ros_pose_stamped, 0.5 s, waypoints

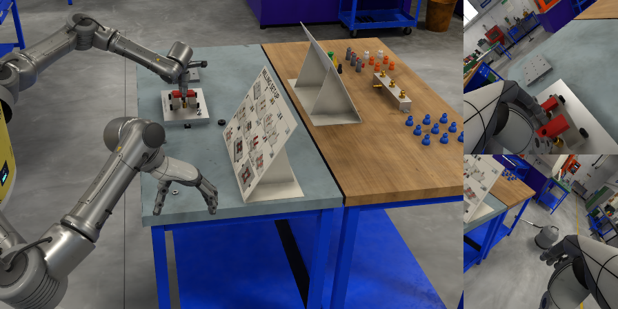R 580 -300 261, 0 0 -100, 100 0 0, 104, tips 9 -10 133, 25 112 135, 7 113 135, -11 113 131. L 652 619 95, 0 4 -100, 2 -100 -4, 17, tips 16 -32 134, 25 -65 136, 7 -66 135, -12 -47 60. Base. Camera 530 -1290 1035, 13 83 -54, 99 -16 0
right_pose: {position: {x: 0.5805, y: -0.2998, z: 0.2607}, orientation: {x: -0.707, y: -0.707, z: 0.001, w: 0.001}}
right_gripper: {position: 0.1037}
right_thumb: {thumb_x: 0.0088, thumb_y: -0.0099, thumb_z: 0.1331}
right_index: {index_x: 0.0249, index_y: 0.1122, index_z: 0.1349}
right_middle: {middle_x: 0.0065, middle_y: 0.1127, middle_z: 0.1353}
right_ring: {ring_x: -0.0114, ring_y: 0.1131, ring_z: 0.1313}
left_pose: {position: {x: 0.6516, y: 0.6187, z: 0.0948}, orientation: {x: -1.000, y: -0.009, z: -0.002, w: 0.019}}
left_gripper: {position: 0.0172}
left_thumb: {thumb_x: 0.0155, thumb_y: -0.0323, thumb_z: 0.1343}
left_index: {index_x: 0.0255, index_y: -0.0655, index_z: 0.1356}
left_middle: {middle_x: 0.0071, middle_y: -0.0660, middle_z: 0.1350}
left_ring: {ring_x: -0.0116, ring_y: -0.0470, ring_z: 0.0601}
base: {forward: 0.0000, left: 0.0000, turn_left: 0.000}

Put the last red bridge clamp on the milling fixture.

right_pose: {position: {x: 0.5804, y: -0.2997, z: 0.2608}, orientation: {x: -0.707, y: -0.707, z: 0.000, w: 0.001}}
left_pose: {position: {x: 0.6522, y: 0.6185, z: 0.0752}, orientation: {x: -1.000, y: -0.009, z: -0.002, w: 0.019}}
left_gripper: {position: 0.0024}
left_thumb: {thumb_x: 0.0155, thumb_y: -0.0473, thumb_z: 0.1303}
left_index: {index_x: 0.0248, index_y: -0.0580, index_z: 0.1336}
left_middle: {middle_x: 0.0060, middle_y: -0.0595, middle_z: 0.1330}
left_ring: {ring_x: -0.0116, ring_y: -0.0471, ring_z: 0.0601}
base: {forward: 0.0000, left: -0.0001, turn_left: 0.000}
